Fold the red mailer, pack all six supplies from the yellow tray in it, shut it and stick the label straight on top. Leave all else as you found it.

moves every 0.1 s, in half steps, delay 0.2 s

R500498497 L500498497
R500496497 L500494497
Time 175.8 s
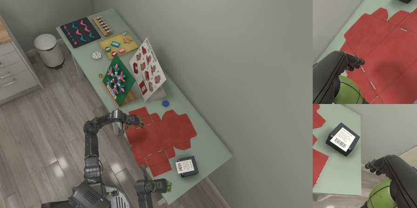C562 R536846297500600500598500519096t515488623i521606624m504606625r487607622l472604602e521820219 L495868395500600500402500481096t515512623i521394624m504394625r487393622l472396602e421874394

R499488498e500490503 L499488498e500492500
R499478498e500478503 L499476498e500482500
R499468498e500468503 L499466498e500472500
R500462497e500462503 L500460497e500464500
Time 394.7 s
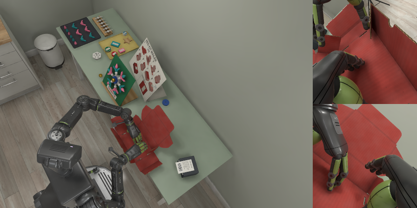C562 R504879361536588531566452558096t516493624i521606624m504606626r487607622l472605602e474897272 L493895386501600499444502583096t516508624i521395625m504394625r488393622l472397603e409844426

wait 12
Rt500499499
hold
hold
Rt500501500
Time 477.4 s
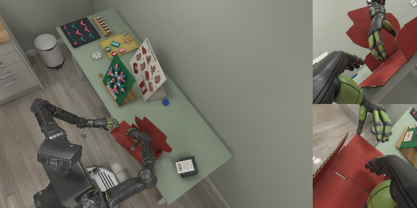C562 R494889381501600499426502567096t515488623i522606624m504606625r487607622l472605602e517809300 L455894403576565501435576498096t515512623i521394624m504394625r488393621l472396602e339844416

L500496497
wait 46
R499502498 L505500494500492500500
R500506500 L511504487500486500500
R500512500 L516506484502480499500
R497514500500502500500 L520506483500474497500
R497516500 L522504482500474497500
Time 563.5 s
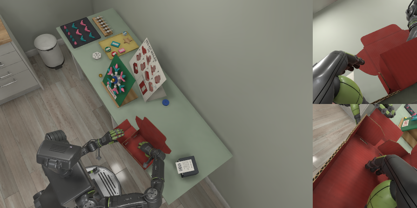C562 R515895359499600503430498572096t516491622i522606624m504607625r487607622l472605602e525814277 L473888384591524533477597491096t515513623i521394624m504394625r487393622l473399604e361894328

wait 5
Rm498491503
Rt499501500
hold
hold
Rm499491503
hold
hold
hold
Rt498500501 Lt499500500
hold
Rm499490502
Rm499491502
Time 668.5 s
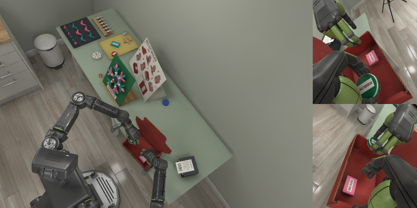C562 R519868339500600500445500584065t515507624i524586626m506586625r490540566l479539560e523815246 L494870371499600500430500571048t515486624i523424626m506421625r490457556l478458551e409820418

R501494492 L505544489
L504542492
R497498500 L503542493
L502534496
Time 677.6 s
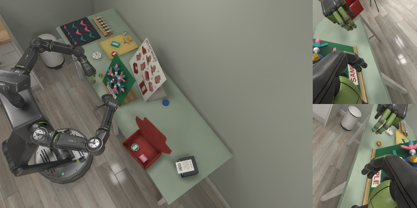C562 R441865440500600500455500589065t515507624i524586626m506586625r490540566l479539560e443812343 L404865494500600500435500576080t515501624i524406625m506406625r490460566l479461559e319819525

B501564499
B501562499
B501559499
B501555499
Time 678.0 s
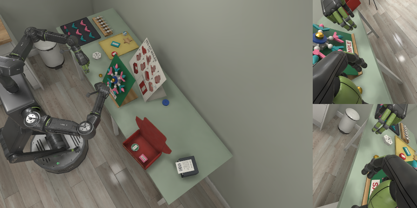C562 R426865463500600500456500590065t515507624i524586626m506586625r490540566l479539560e427812366 L389865517500600500435500576080t515501624i524406625m506406625r490460566l479461559e304819548

B501552499
B501549499
B501545499
B501540499
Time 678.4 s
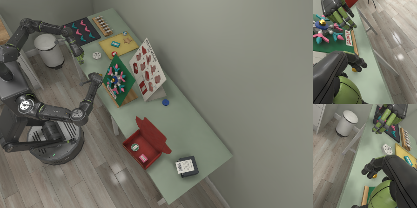C562 R413865482500600500456500590065t515507624i524586626m506586625r490540566l479539560e414812386 L376865537500600500435500576080t515501624i524406625m506406625r490460566l479461559e291819569

B501535500
B501530500
B500526499
B500521499
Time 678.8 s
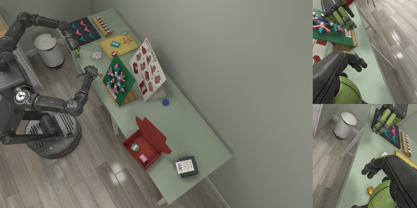C562 R404865497500600500456500590065t515507624i524586626m506586625r490540566l479539560e404812401 L367865551500600499435500576080t515501624i524406625m506406625r490460566l479461559e281819584

B500515500
B500509500
hold
B505503500
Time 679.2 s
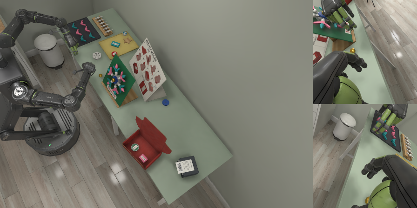C562 R400865503500600500456500590065t515507624i524586626m506586625r490540566l479539560e399812408 L363865558500600499435500576080t515501624i524406625m506406625r490460566l479461559e276819592

B514506500
B524511500
R501502509 B533515500
B541519500
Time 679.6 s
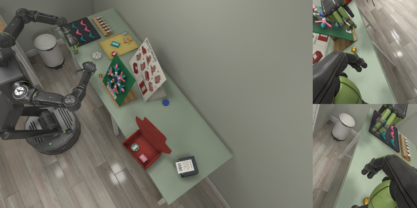C562 R402865505500600501456499590065t515507624i524586626m506586625r490540566l479539560e399813412 L365864560500600500435500576080t515501624i524406625m506406625r490460566l479461559e277819595

B547522500
B551524500
B553525500
B552524500
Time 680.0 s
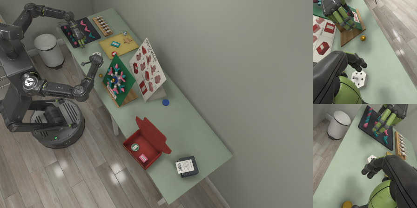C562 R413866524500600500456500590065t515507624i524586626m506586625r490540566l479539560e409813428 L375865579500600500435500576080t515501624i524406625m506406625r490460566l479461559e287820611

B550523500
B545521500
B539518500
B530514500
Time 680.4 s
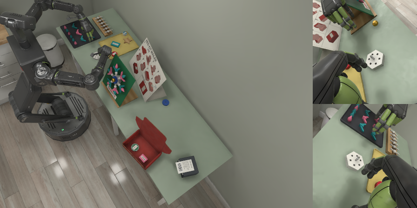C562 R425866545500600500456500590065t515507624i524586626m506586625r490540566l479539560e422812449 L388865600500600499435500576080t515501624i524406625m506406625r490460566l479461559e300819632

B521510500
B511505500
hold
hold
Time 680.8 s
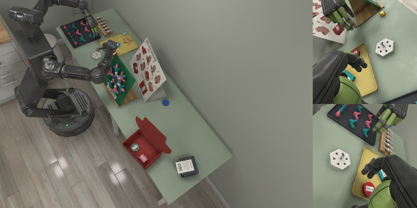C562 R432866557500600500456500590065t515507624i524586626m506586625r490540566l479539560e430812461 L395865612500600499435500576080t515501624i524406625m506406625r490460566l479461559e307819645

hold
hold
hold
hold
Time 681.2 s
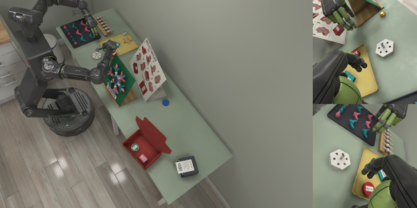C562 R432865556500600501456500590065t515507624i524586626m506586625r490540566l479539560e430812462 L395865611500600500435500576080t515501624i524406625m506406625r490460566l479461559e308819646

hold
hold
hold
hold
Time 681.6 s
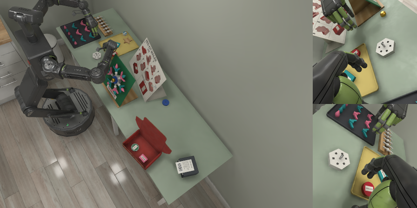C562 R432866556500600500456500590065t515507624i524586626m506586625r490540566l479539560e430813462 L395865611500600500435500576080t515501624i524406625m506406625r490460566l479461559e308819646

R502502506500506500500
R504508512500514500500
R506512518500522500500
R506514523500528500500
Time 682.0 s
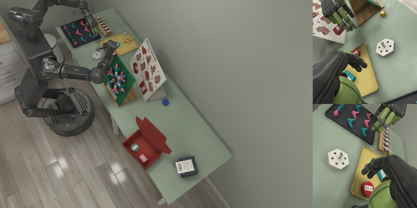C562 R433866557500600500459500591065t515507624i524586626m506586625r490540566l479539560e430812463 L395865611500600500435500576080t515501624i524406625m506406625r490460566l479461559e308819646

R509516523500530500500
R509514523502530499500
R511514522502532499500
R512514521502532499500e501484519
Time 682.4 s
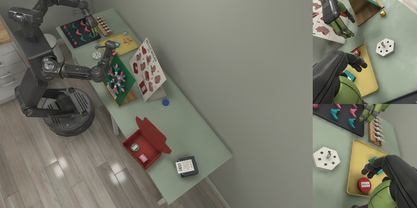C562 R435870562500600500479500598065t515507624i524586626m506586625r490540566l479539560e431812465 L395865611500600500435500576080t515501624i524406625m506406625r490460566l479461559e308819646

R509516520500532500500e500482524
R508516521500532500500e500484524
R505518521500532500500e500488527
R508514521502532499500
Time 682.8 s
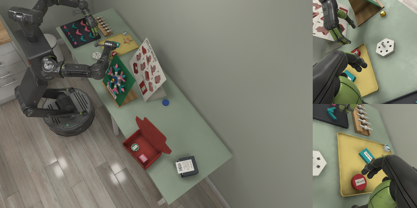C562 R437874567500600500503500600065t515507624i524586626m506586625r490540566l479539560e431809469 L395865611500600500435500576080t515501624i524406625m506406625r490460566l479461559e308819646

R509516523502532499500
R509514523500532500500
R511516522499532498500
R509516520499532498500
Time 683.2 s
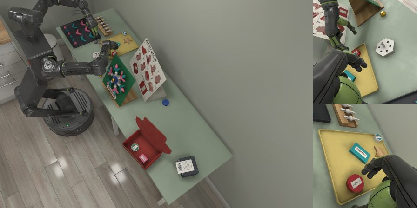C562 R440878572500600501526499597065t515507624i524586626m506586625r490540566l479539560e431807475 L395865611500600500435500576080t515501624i524406625m506406625r490460566l479461559e308820646

R508516519500532500500
R508516519502530499500
R507510517502524499500e498504531
R504506512500518500500e499500526
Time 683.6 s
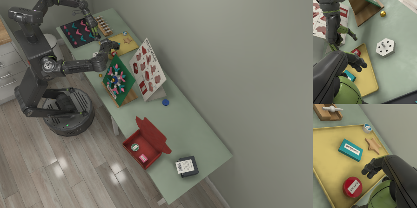C562 R442881577500600500548500588065t515507624i524586626m506586625r490540566l479539560e431807482 L395865611500600500435500576080t515501624i524406625m506406625r490460566l479461559e308820646

R501502504500510500500e499500513
hold
hold
R500496497
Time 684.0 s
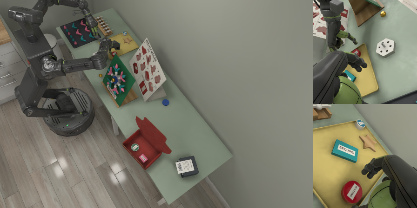C562 R443883579500600500558500582065t515507624i524586626m506586625r490540566l479539560e430807487 L395865612500600500435500576080t515501624i524406625m506406625r490460566l479461559e308819646

hold
R499504498
R499512498
R497520500
R497526500
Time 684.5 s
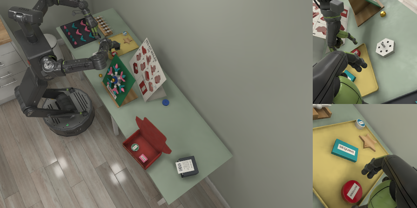C562 R443883579500600500558500582065t515507624i524586626m506586625r490540566l479539560e430808487 L395865611500600500435500576080t515501624i524406625m506406625r490460566l479461559e308819646

R496528498
R496528498
R499522498
R499516498
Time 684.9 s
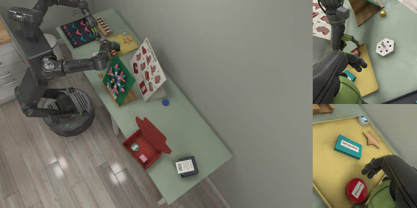C562 R443889579500600500558500582065t515507624i524586626m506586625r490540566l479539560e431811488 L395865611500600500435500576080t515501624i524406625m506406625r490460566l479461559e308819646

R499506498
hold
hold
Rt500506500i500496500m500495500
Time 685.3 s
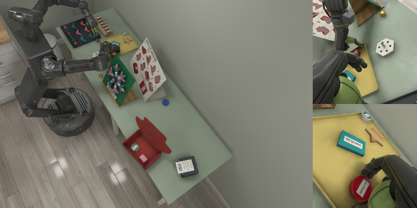C562 R443893580500600500557500582065t515507624i524586626m506586625r490540566l479539560e431814488 L395865611500600500435500576080t515501624i524406625m506406625r490460566l479461559e308819646

hold
Ri500495500m500495500
Rt500505500i500495500m500495500
Ri500495500m500495500
Rt500504500i500495500m500495500
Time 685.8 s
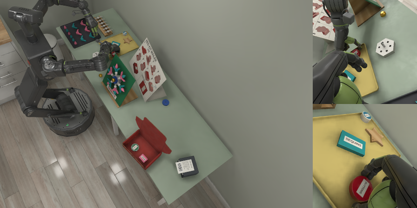C562 R443893580500600500557500582055t515512624i524582626m506582625r490540566l479539560e431814488 L395865611500600500435500576080t515501624i524406625m506406625r490460566l479461559e308819646

Rt500504500i500495500m500495500
Rt500499500i500499500m500499500
Rt500506499i500498499m500498499r500500499l500500499
Rt501512498i500496499m500496498r500500497l500500497
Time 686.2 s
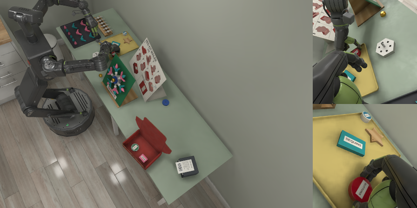C562 R443893580500600500557500582047t515515624i524577626m506576626r490540566l479539560e431814488 L395865611500600500435500576080t515501624i524406625m506406625r490460566l479461559e308819646

Rt501516498i499494499m500494498l501500497
Rt501514498i499493499r500500497
Rt501514498i499492499m500492499r500500497l501501498
Rl500500498
Rr500500497l500500498
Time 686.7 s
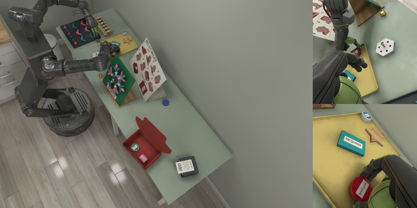C562 R443893580500600500557500582045t515517624i524577625m506576625r490540563l479539557e431814488 L395865611500600500435500576080t515501624i524406625m506406625r490460566l479461559e308819646

Rm500493498l500500498
Rr500501497l500501498
R499494498
R499486498
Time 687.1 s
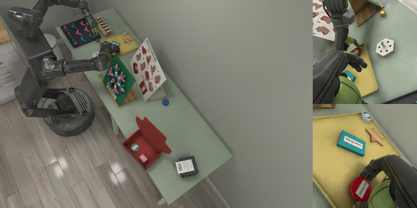C562 R443893580500600500557500582045t515516624i524576625m506576625r490540559l479540554e431814488 L395865611500600500435500576080t515501624i524406625m506406625r490460566l479461559e308819646

R500474497r499501498l500501498 L499496498
R501464494e498476497
R500460493500496500500
R499460491500490500500r500502499 L499498496
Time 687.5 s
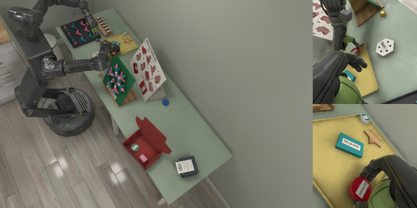C562 R443890579500600500558500582045t515516624i524576625m506576625r490541557l479541552e431812488 L395865612500600500435500576080t515501624i524406625m506406625r490460566l479461559e308819646

R497460485500484500500 L507500495500496500500
R495460479500476500500 L519502496500494500500
R491462474500472500500 L532504497500488500500t500501500i500499500m500499500
R490462475500470500500 L545506495500484500500
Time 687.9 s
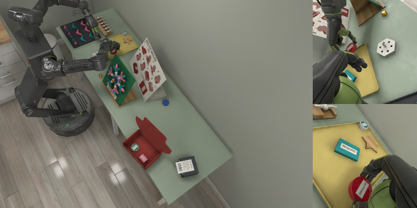C562 R443881577500600500550500587045t515516624i524576625m506576625r490543556l478541551e431807484 L396865611500600499434500575080t515501624i524406625m506406625r490460566l479461559e309819646

R490464475500468500500 L555508498502480499500i500499500m500498500
R491464477500468500500e498492470 L559508497502478499500i500499500m500499500
R490468475501468502500e499498471 L560510499500476500500t500501500i500499500m500499500
R487476475500468500500 L563510499500476500500i500499500
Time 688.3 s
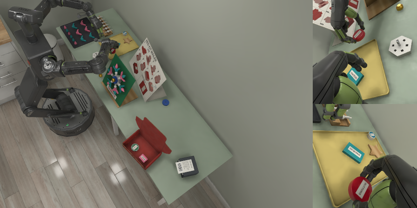C562 R441874572501600500529499596045t515516624i524576625m506576625r490543556l478541551e430804476 L407867611500600500425500566082t515502624i524405625m506405625r490460566l479461559e316820644

R486484473500468500500 L564510501502476499500t500501500i500499500m500499500
R485488472500468500500 L564510501502476499500
R485490472500468500500 L560510499500478497500t500501500i500499500m500499500
R484490474500468500500e500512490 L554512496500480497500m500499500e545498473
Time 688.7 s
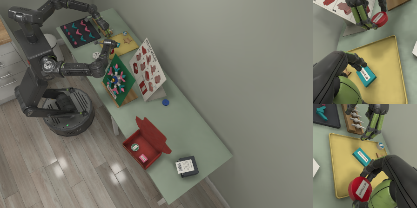C562 R438869567500600501505499600045t515516624i524576625m506576625r490543556l478541551e430805469 L421870611499600500414500552084t515503624i524404625m506404625r490460566l479461559e326819640

R485490476498468501500e500516490 L547518494502482499500
R487488478500468500500e501520492 L542524490502484499500
R485490476500468500500 L538532488500486500500
R485490476500468500500 L534536488500488500500
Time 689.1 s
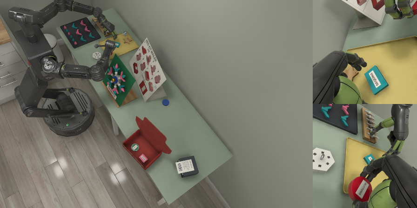C562 R435867562500600501481499598045t515516624i524576625m506576625r490543556l478541551e430808465 L433874611499600500408500538086t514504624i524403625m506403625r490460566l479461559e336819634

R485492479498472501500 L529532489500490497500
R487492482498478501500 L523526494500492497500
R490494490500486500500 L512516496
R495496496 L502506499
